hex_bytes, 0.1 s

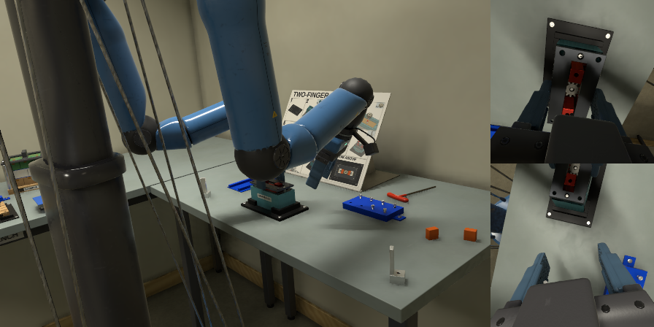R 149 329 985, -38 90 22, 50 0 86, 70. L 33 360 1083, 0 100 0, -80 0 -59, 57. Base. Camera 1238, -3 27 96, 99 10 0

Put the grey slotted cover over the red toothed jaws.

8008008008008008004048007FF811800800800790800800800
